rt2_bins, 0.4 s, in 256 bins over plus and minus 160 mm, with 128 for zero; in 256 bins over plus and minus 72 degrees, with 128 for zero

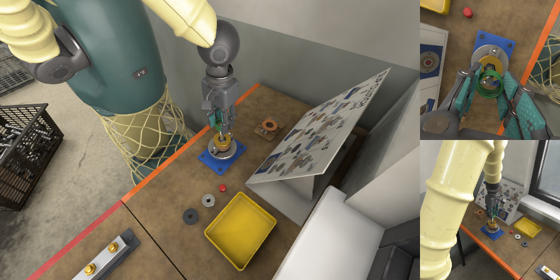R 600 23 166, 0 0 -100, -100 -3 0, 36. Base. Camera 874 -261 588, -47 40 -79, 71 70 -7

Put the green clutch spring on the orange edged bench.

0 128 127 136 128 128 128 181 128 128 128
